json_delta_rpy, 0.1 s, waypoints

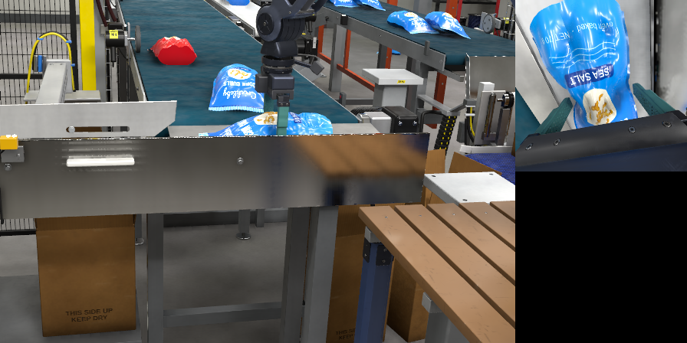R 540 400 40, 0 0 -100, -100 0 0, 110. Camera -868 770 452, 92 -22 -34, -22 -98 5

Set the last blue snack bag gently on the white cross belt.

{"arm": {"position": {"x": 5.3, "y": 0.0, "z": 43.6}, "rotation": {"roll": 0.1, "pitch": 0.0, "yaw": 0.1}}}
